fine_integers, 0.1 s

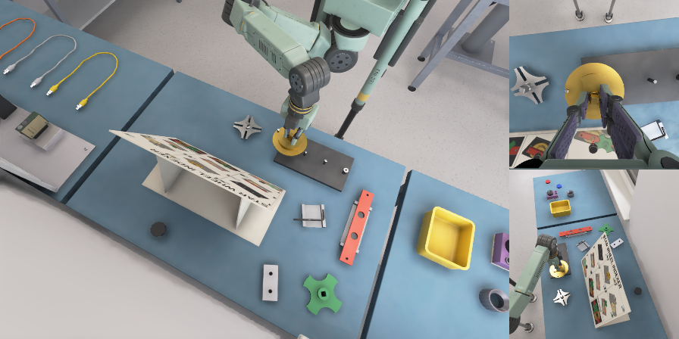R 579 35 98, 0 -1 -100, -5 100 -1, 19. Base. Camera 992 175 776, -34 -22 -92, -58 81 2
57932,3504,9757,851,-31398,152,1881,0,0,0

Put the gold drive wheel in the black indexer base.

57418,6766,9396,2268,-31345,17,0,-13,10,0
